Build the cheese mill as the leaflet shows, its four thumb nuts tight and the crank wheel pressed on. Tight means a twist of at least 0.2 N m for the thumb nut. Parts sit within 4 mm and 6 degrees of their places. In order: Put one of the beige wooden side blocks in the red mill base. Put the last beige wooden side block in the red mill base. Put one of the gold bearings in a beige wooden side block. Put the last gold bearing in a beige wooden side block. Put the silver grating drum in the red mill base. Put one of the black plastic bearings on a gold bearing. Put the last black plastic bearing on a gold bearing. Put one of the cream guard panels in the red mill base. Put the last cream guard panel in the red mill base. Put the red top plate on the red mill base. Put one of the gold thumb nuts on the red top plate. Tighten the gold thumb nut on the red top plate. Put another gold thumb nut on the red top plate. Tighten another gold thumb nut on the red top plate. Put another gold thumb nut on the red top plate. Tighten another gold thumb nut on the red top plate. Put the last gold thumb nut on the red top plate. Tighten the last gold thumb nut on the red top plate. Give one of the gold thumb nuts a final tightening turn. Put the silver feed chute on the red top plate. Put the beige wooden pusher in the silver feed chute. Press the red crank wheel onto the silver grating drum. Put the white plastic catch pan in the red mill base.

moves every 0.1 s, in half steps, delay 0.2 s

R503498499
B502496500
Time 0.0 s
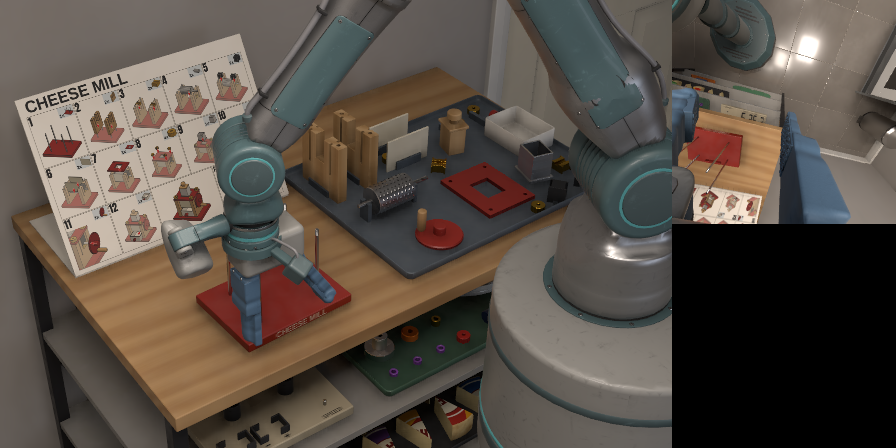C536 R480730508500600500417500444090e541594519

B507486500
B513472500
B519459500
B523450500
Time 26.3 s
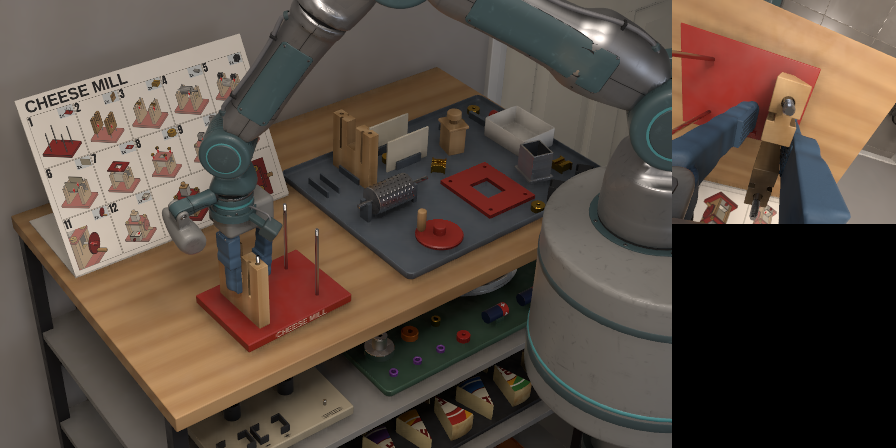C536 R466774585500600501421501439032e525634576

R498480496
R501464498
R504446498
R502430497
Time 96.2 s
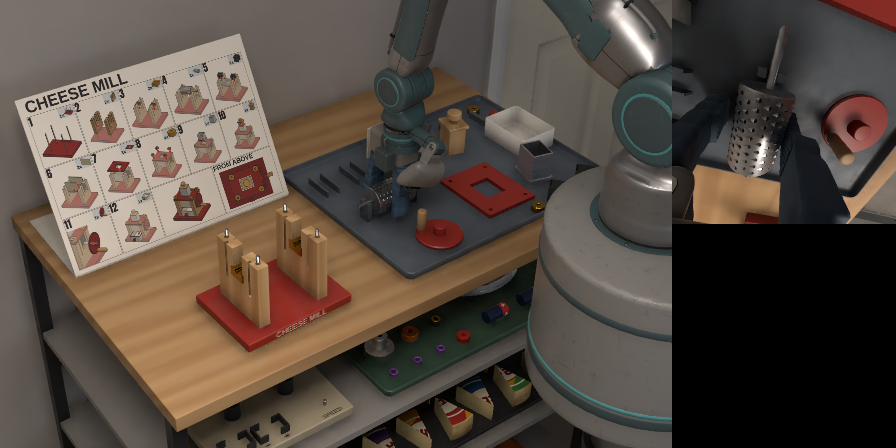C536 R532788654500600500560500420052e553634630

R501498498500500500460
R501498498500500500490
R501498498500500500490
R501498498500500500490
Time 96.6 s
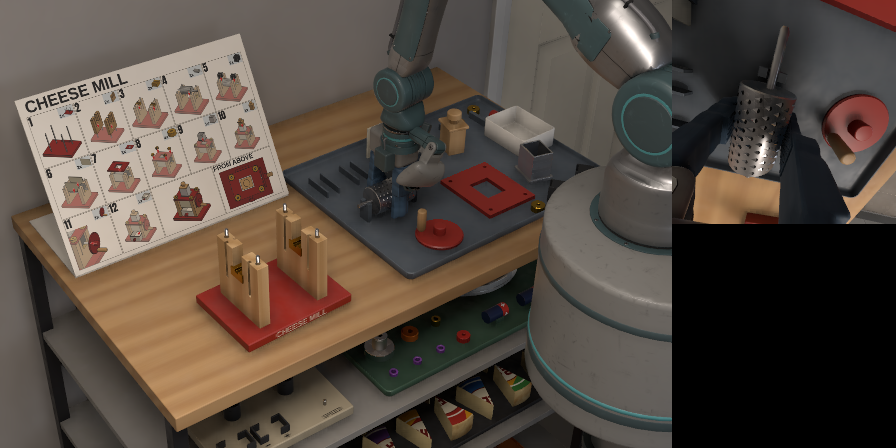C536 R531788654500600500560500420051e553634630

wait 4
R503484500
R503466500
R505446496
R505434494
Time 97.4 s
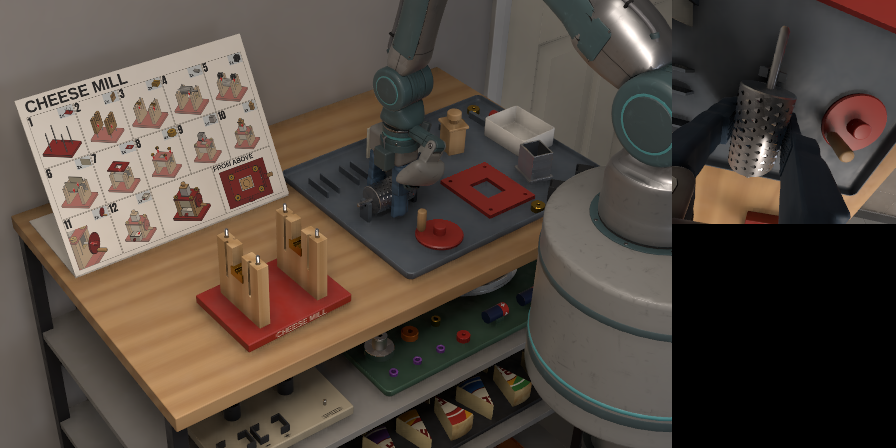C536 R531785654500600500560500420051e554631629

R504428491
R502428487
R500430483
R498432479
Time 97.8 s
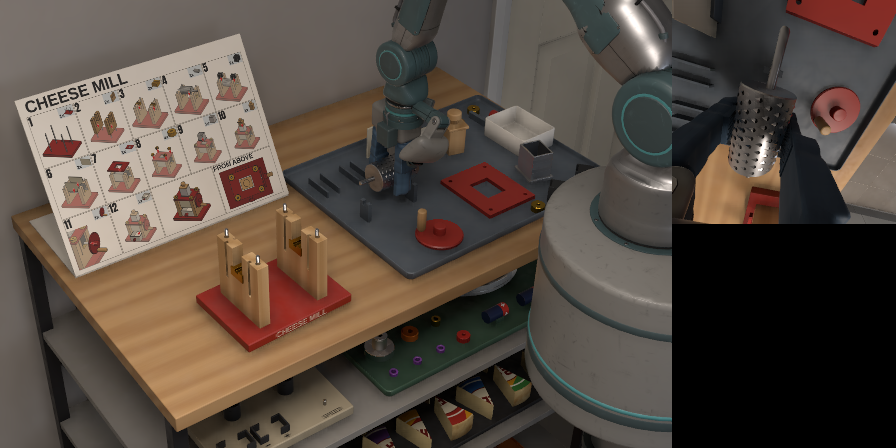C536 R532772652500600500560500420051e559620623

R491446466
R481460451
R473468442500498500500
R470468443
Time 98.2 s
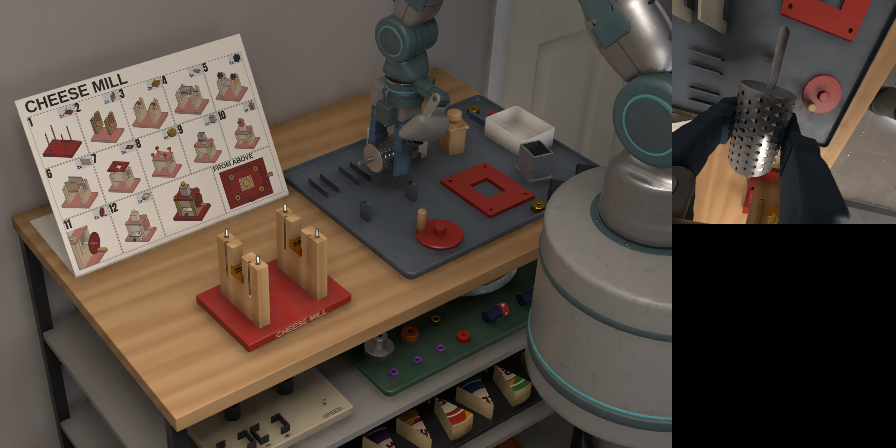C536 R530761645500600500560500420051e561611615

R474468441
R478466440
R478466440499498502500
R476468442
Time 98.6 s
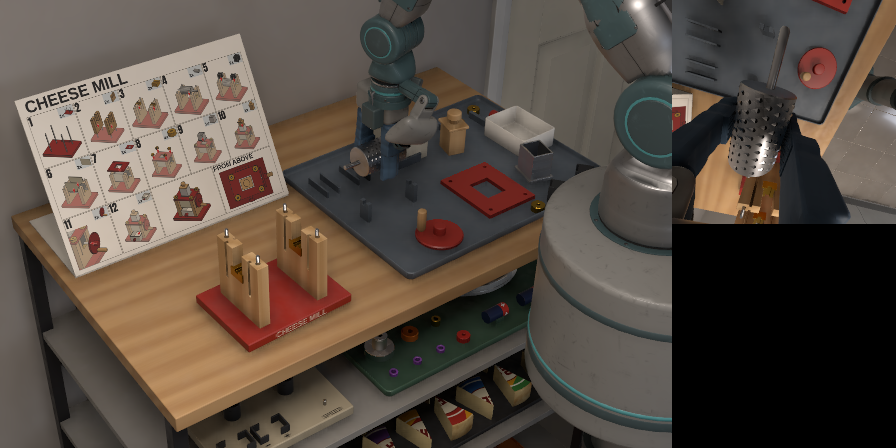C536 R524754633500600501560500420051e560606605

R469478446500498500500
R462488448
R455494450
R454494452
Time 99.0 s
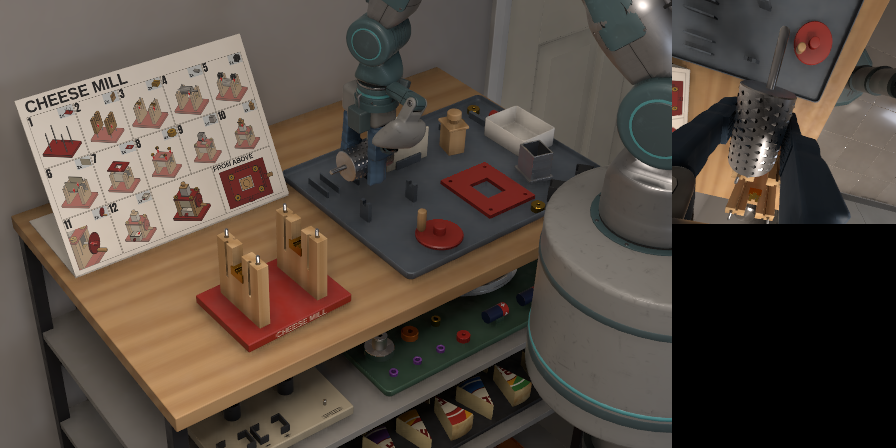C536 R517750622501600501561500421051e558603597

R453494450
R453492450
R453492450499500502500
R452492450
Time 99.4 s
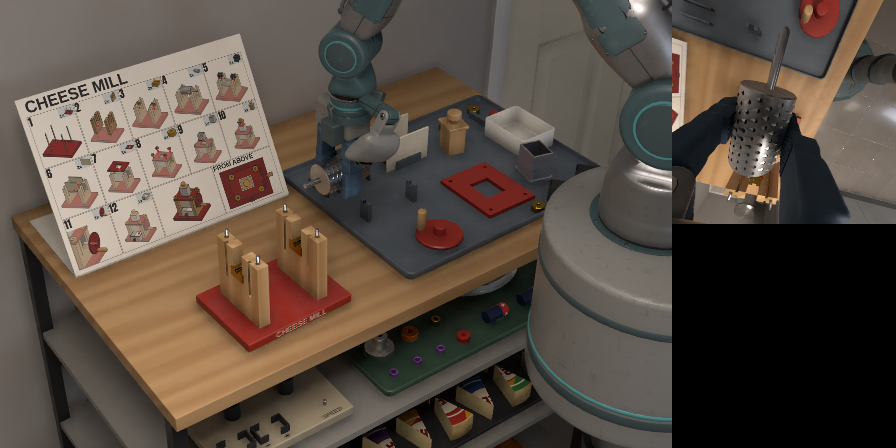C536 R507750611501600501561500421051e553605590

R452492450
R452492450
R454494452
R453494453
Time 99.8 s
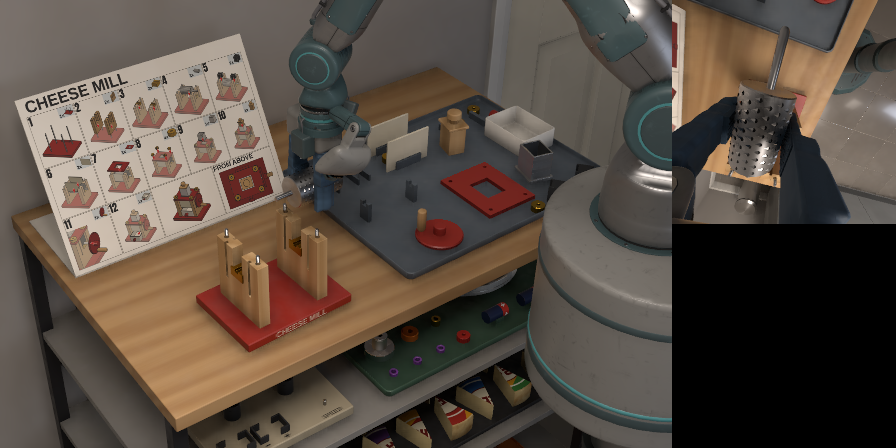C536 R496749601501600501561500421051e549606584

R455504457
R458516463
R470536474
R481546485
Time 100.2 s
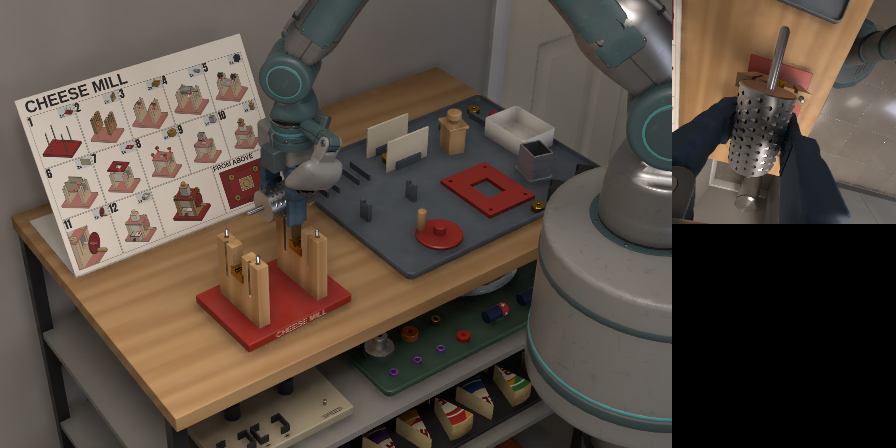C536 R486750592501600501561500421051e543611579

R495546494
R502534497
R506516499
hold
